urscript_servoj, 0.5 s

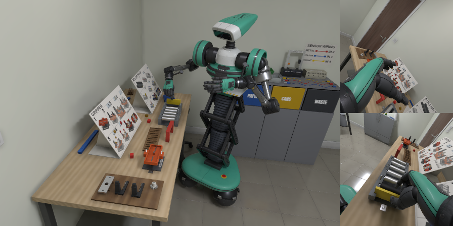R joints -50 31 43 139 78 -66 -21, 252 -309 941, -5 25 -97, 93 37 4, 15, tips 15 26 124, 15 68 125, 6 43 73, -10 41 64, -22 40 58. L joints 16 31 -3 129 69 -50 68, 460 78 1226, 9 -99 -10, -100 -9 -2, 96, tips 15 12 123, 21 -106 124, 4 -106 125, -13 -107 122, -28 -104 102. Torso joints 334. Base. Camera 1641 617 1686, -73 -50 -47, -58 82 3
servoj([-0.8728, 0.5345, 0.7420, 2.4216, 1.3638, -1.1597, -0.3714]) # right
rq_move(215) # right
set_thumb([0.015, 0.026, 0.124]) # right
set_index([0.015, 0.068, 0.125]) # right
set_middle([0.006, 0.043, 0.073]) # right
set_ring([-0.010, 0.041, 0.064]) # right
set_little([-0.022, 0.040, 0.058]) # right
servoj([0.2775, 0.5384, -0.0491, 2.2581, 1.1970, -0.8769, 1.1904]) # left
rq_move(0) # left
set_thumb([0.015, 0.012, 0.123]) # left
set_index([0.021, -0.106, 0.124]) # left
set_middle([0.004, -0.106, 0.125]) # left
set_ring([-0.013, -0.107, 0.122]) # left
set_little([-0.028, -0.104, 0.102]) # left
set_torso([0.334])
set_base([0.000, 0.000, 0.0000])

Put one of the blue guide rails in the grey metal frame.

servoj([-0.7504, 0.6919, 0.8547, 2.3558, 1.4530, -1.2615, -0.2649]) # right
rq_move(199) # right
set_thumb([0.015, 0.022, 0.124]) # right
set_index([0.015, 0.072, 0.125]) # right
set_middle([0.007, 0.043, 0.074]) # right
set_ring([-0.010, 0.041, 0.067]) # right
set_little([-0.021, 0.040, 0.059]) # right
servoj([0.2765, 0.5387, -0.0479, 2.2590, 1.1978, -0.8770, 1.1902]) # left
set_base([0.000, 0.000, 0.0001])
